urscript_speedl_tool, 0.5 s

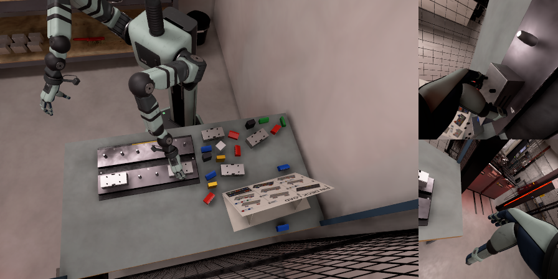R -572 951 572, 0 100 0, -56 0 -83, 81, tips 13 -10 103, 18 89 104, 3 90 105, -11 90 102. L -52 1186 371, 33 94 8, -20 -1 98, 66, tips 12 0 104, 18 -79 106, 4 -79 105, -10 -79 102. Base. Camera 2129, 7 91 41, 100 -8 0

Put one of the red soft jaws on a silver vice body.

speedl(in_tool([0.000, 0.000, 0.000, 0.00, 0.00, 0.00]), a=5) # right
rq_move(0) # right
set_thumb([0.000, 0.000, 0.000]) # right
set_index([0.000, 0.000, 0.000]) # right
set_middle([0.000, 0.000, 0.000]) # right
set_ring([0.000, 0.000, 0.000]) # right
speedl(in_tool([-0.040, 0.005, -0.058, -0.03, 0.00, -0.06]), a=5) # left
rq_move(35) # left
set_thumb([0.000, 0.004, 0.001]) # left
set_index([0.000, -0.004, 0.000]) # left
set_middle([0.000, -0.005, 0.001]) # left
set_ring([-0.001, -0.005, 0.000]) # left
set_base([0.000, 0.000, 0.000])
